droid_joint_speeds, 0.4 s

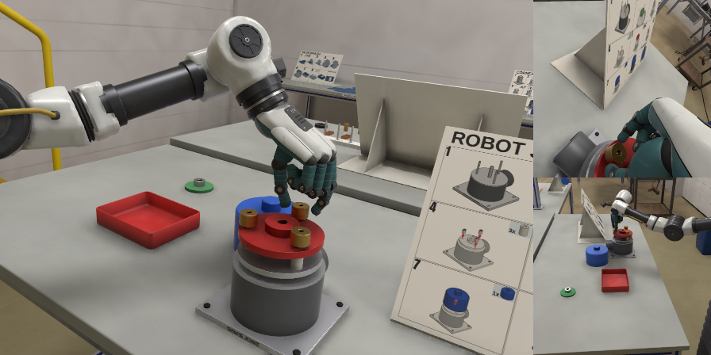R joints 61 31 46 -12 -84 51, 566 -620 157, 1 1 -100, 25 -97 -1, 17, tips 15 24 124, 15 70 125, 6 43 74, -10 40 66, -21 39 59. Torso joints 335. Base. Camera 79 -900 387, 77 54 -33, 60 -80 8

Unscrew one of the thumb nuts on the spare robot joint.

[-0.02, 0.00, 0.03, 0.01, -0.01, 0.00, 0.82, 0.000, 0.000, 0.000, 0.000, 0.000, 0.000, 0.000, 0.000, 0.000, 0.000, 0.000, 0.000, 0.000, 0.000, 0.000, 0.000, 0.000, 0.000, 0.000]
